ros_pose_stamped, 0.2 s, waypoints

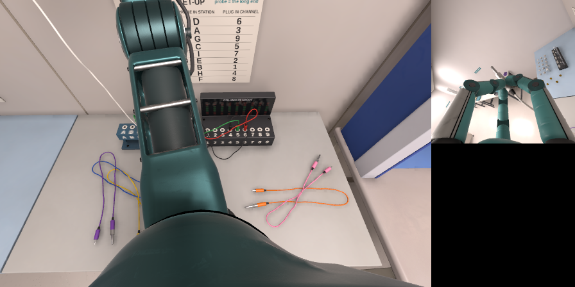R 510 252 1633, -26 96 -13, 21 -8 -98, 4, tips 0 -4 147, 11 6 151, -12 7 151. Base. Camera 100 -14 1556, 55 -11 -83, -20 -98 0
pose: {position: {x: 0.5104, y: 0.2517, z: 1.6326}, orientation: {x: -0.734, y: -0.167, z: 0.030, w: 0.658}}
gripper: {position: 0.0036}
thumb: {thumb_x: 0.0000, thumb_y: -0.0040, thumb_z: 0.1466}
index: {index_x: 0.0112, index_y: 0.0065, index_z: 0.1508}
middle: {middle_x: -0.0116, middle_y: 0.0067, middle_z: 0.1506}
base: {forward: 0.0000, left: 0.0000, turn_left: 0.000}

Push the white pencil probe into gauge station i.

pose: {position: {x: 0.5110, y: 0.2503, z: 1.6357}, orientation: {x: -0.732, y: -0.165, z: 0.030, w: 0.660}}
gripper: {position: 0.0000}
thumb: {thumb_x: 0.0000, thumb_y: -0.0037, thumb_z: 0.1463}
index: {index_x: -0.0058, index_y: 0.0015, index_z: 0.1408}
middle: {middle_x: 0.0054, middle_y: 0.0007, middle_z: 0.1415}
base: {forward: 0.0001, left: 0.0000, turn_left: 0.000}
